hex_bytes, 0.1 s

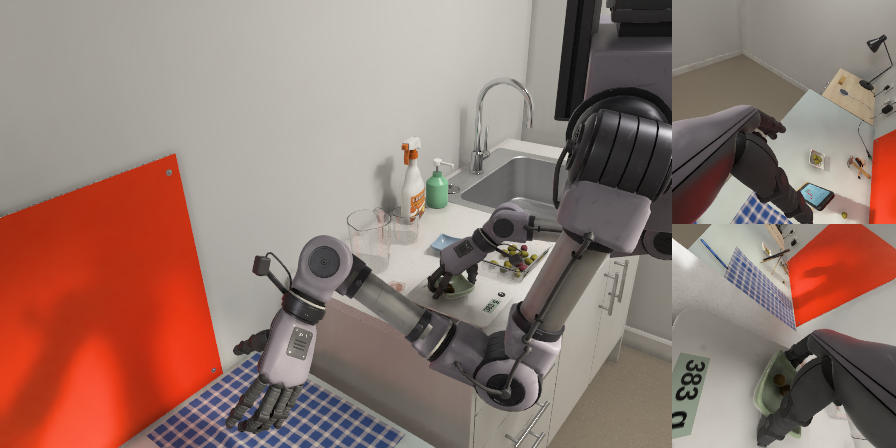R 229 814 1171, -14 95 30, -95 -4 -32, 87, tips 14 -9 124, 25 95 127, 5 91 125, -12 43 56, -28 40 51. L -184 583 626, -70 69 17, -8 -32 94, 96, tips 15 12 123, 26 -105 124, 5 -106 125, -16 -106 122, -40 -102 103. Base. Camera 851, -3 47 88, 100 7 0

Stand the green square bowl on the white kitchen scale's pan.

8008008008008008000008097EE7FD8068277F38008318018007F181E8077F881D800800800800800800000800800800800800800800800800800800800800800800800800800
